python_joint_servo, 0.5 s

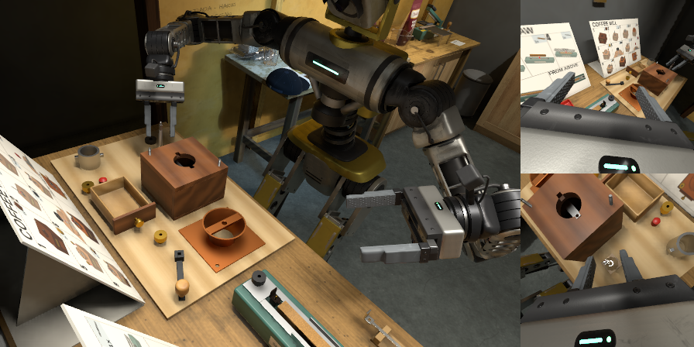R joints 19 71 -19 126 -94 67 -17, 393 -230 103, 31 48 -82, 84 -54 0, 44. L joints 3 48 34 118 -78 74 -38, 423 319 262, 67 -69 -28, -74 -67 -11, 110. Torso joints 380. Base. Camera 854 452 643, -63 -49 -61, -70 70 16
right.servo_j([0.333, 1.245, -0.336, 2.202, -1.639, 1.173, -0.302])
right.gripper.move(0.044)
left.servo_j([0.045, 0.835, 0.597, 2.062, -1.366, 1.293, -0.655])
left.gripper.move(0.110)
torso.move(0.380)
base.move(0.000, 0.000, 0.000)

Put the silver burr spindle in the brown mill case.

right.servo_j([0.309, 1.242, -0.346, 2.198, -1.660, 1.148, -0.312])
